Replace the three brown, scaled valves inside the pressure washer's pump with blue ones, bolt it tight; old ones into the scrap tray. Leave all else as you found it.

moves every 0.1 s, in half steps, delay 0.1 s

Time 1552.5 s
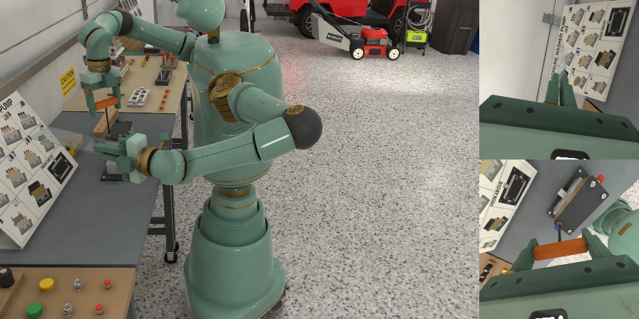C530 R404627535501600499560501580079e401574608 L419620464406501535501600500005e537592444

R500500500500498500500
hold
hold
hold
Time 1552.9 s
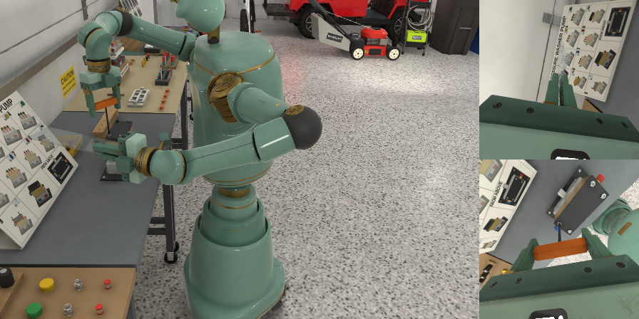C530 R404627535501600499560500580079e401574608 L419620464406501535501600500005e537592444

hold
R500498500500498500500
R500498500500496500500
R500500500500494500500
R502500502498494502500
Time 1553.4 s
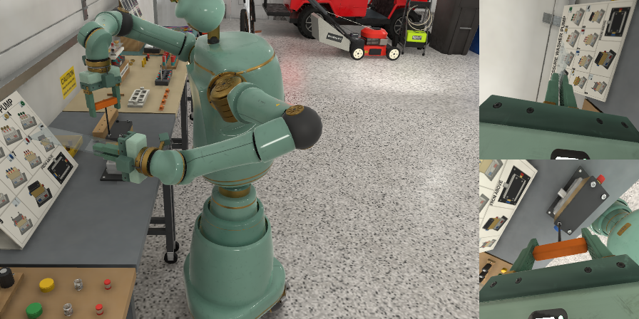C530 R404627535502600499558500581079e401574608 L419620464406501535501600500005e537592444

R502500502498494502500
R500500500500494500500
R500500500500494500500
R500498500500494500500
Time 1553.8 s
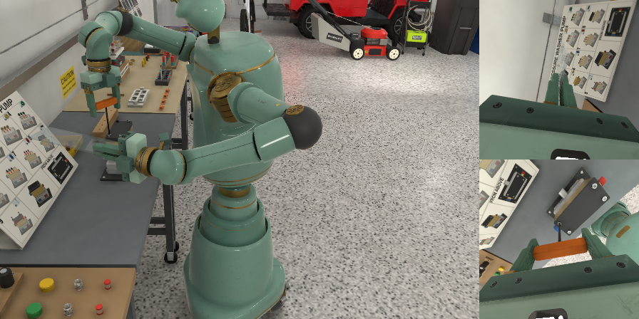C530 R404627535501600498555501583079e401574608 L419620464406501535501600500005e537592444

R500500502500494500500
R500500502500494500500
R500500500500494500500
R500500500500494500500
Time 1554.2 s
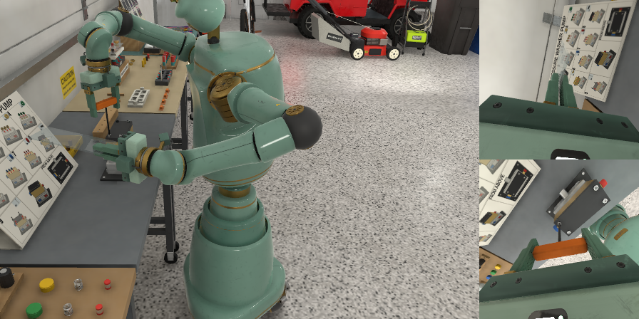C530 R404627535501600498551501586079e401574609 L419620464406501535501600500005e537592444

hold
hold
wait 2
R502500500500498502500
R502500500500496502500
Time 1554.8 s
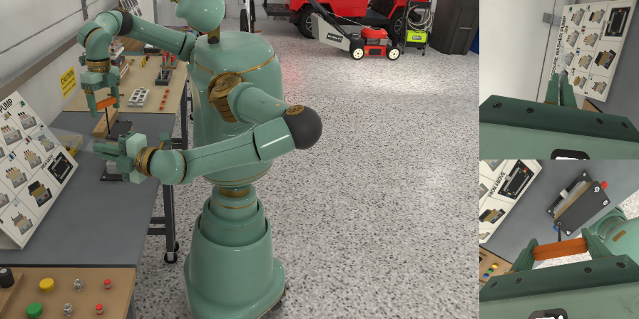C530 R404627535502600499549501587079e401574608 L419620464406501535501600500005e537592444

R500500500500494500500
R500500500500494500500
R500500500500494500500
R500500502498494500500
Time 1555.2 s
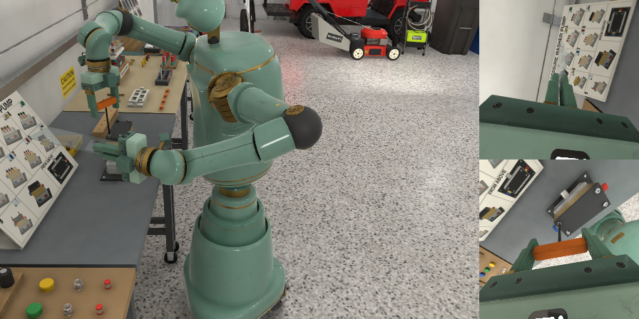C530 R404627535501600499545500589079e402573608 L419620464406501535501600500005e537592444

R500500502498494500500
R500500500500494500500
R500500500500494500500
R500500500500492500500
